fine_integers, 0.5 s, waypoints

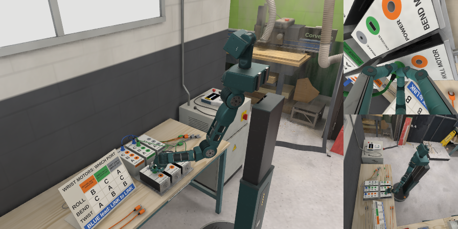R 460 221 106, 42 -2 -91, -42 88 -21, 11, tips 0 -17 152, -2 -1 147, -18 10 151. Base. Camera -476 1187 1252, 56 -68 -48, -78 -63 -2
45966,22125,10588,-6598,26388,-1682,1072,0,-1739,15176,-234,-135,14694,-1809,1045,15123,0,0,0

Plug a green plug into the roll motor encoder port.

45994,22108,10990,-6580,26398,-1679,0,0,244,14136,-1525,-880,13606,527,-397,13645,-26,0,0
